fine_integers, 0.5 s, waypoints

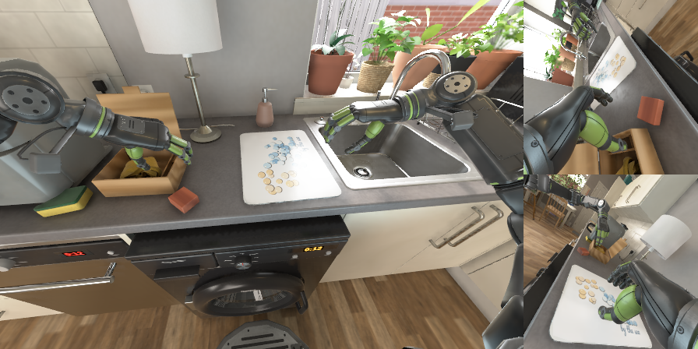R 468 -249 144, 10 45 -88, 19 86 47, 51, tips 15 14 124, 21 80 125, 4 80 125, -13 80 121, -28 83 109. L 468 188 120, 36 2 -93, -16 99 -4, 82, tips 15 2 125, 23 -95 125, 6 -95 125, -10 -40 67, -21 -39 60. Base. Head -6 42. Camera 105 -9 386, 74 -8 -67, -11 -99 0
46771,-24924,14423,3205,29831,7368,5074,1469,1400,12437,2101,7954,12541,384,7995,12541,-1276,8008,12127,-2796,8251,10942,46838,18760,11990,-2284,27612,-179,8194,1504,170,12468,2346,-9533,12539,604,-9514,12530,-963,-3996,6652,-2098,-3922,5957,0,0,0,-1067,7314

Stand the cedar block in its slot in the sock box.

46768,-24920,14421,3203,29828,7371,5090,1477,1377,12437,2097,7970,12541,391,7946,12535,-1273,8027,12129,-2776,8183,10929,43561,17876,9746,4885,25093,-1501,8227,1535,176,12456,2351,-9537,12583,650,-9517,12518,-968,-4002,6679,-2122,-3926,5932,0,0,-5,-1072,7314
